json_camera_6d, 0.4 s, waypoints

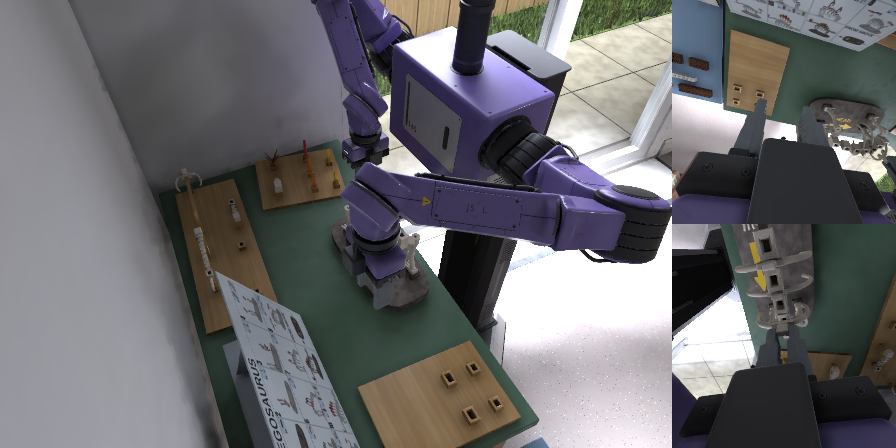R 70 -103 1182, 5 67 74, -88 38 -29, 13. L 62 105 812, 4 68 74, -46 -64 61, 40. Base. Camera 1822, -4 -67 -74
{"right": {"position": [0.070, -0.103, 1.182], "rotation": [0.478, 0.633, -0.609, -0.877, 0.382, -0.292], "gripper": 0.013}, "left": {"position": [0.062, 0.105, 0.812], "rotation": [-0.885, 0.367, -0.287, -0.464, -0.639, 0.613], "gripper": 0.040}, "base": [0.000, 0.000, 0.000]}

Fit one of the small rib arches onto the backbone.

{"right": {"position": [0.070, -0.100, 1.185], "rotation": [0.477, 0.632, -0.610, -0.877, 0.381, -0.292], "gripper": 0.000}, "left": {"position": [0.062, 0.105, 0.812], "rotation": [-0.885, 0.368, -0.287, -0.465, -0.639, 0.613], "gripper": 0.040}, "base": [0.000, 0.000, 0.000]}
